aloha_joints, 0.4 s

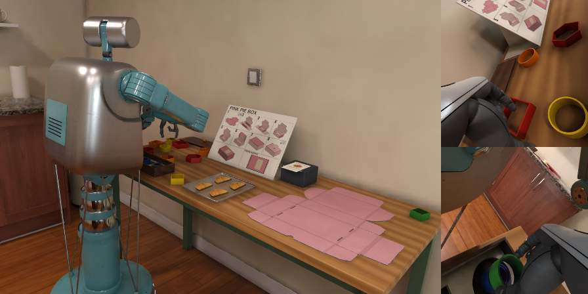R joints 70 5 -92 106 68 -57 -11, 262 133 67, 0 0 -100, -34 94 0, 29, tips 14 16 124, 15 76 126, 7 45 63. L joints 46 40 -39 94 62 -65 -15, 543 209 69, -1 0 -100, -70 72 0, 39, tips 15 -10 124, 15 -84 126, 6 -44 74. Torso joints 287. Base. Camera -640 -1313 562, 70 66 -28, 70 -72 4
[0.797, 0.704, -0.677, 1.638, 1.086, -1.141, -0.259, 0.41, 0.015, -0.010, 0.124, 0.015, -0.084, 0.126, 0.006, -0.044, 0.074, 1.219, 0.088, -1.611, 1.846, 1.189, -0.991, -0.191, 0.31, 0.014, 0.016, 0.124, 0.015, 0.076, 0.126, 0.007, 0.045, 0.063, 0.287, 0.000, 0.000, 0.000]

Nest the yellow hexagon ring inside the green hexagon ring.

[0.827, 0.670, -0.643, 1.495, 0.919, -1.101, -0.051, 0.41, 0.016, -0.009, 0.124, 0.015, -0.084, 0.126, 0.006, -0.044, 0.074, 1.219, 0.090, -1.611, 1.847, 1.187, -0.990, -0.191, 0.15, 0.015, 0.030, 0.122, 0.016, 0.062, 0.124, 0.007, 0.045, 0.063, 0.287, 0.000, 0.000, 0.000]
